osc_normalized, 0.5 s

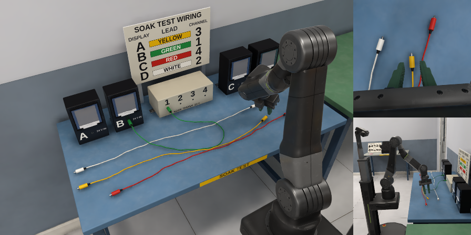R 462 -215 65, 13 -36 -92, -94 -34 0, 30. Base. Camera -248 545 881, 69 -33 -65, -47 -88 -5

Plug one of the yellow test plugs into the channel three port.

[0.023, -0.030, -0.247, 0.005, -0.006, -0.043, 0.59, 0.000, 0.000, 0.000]
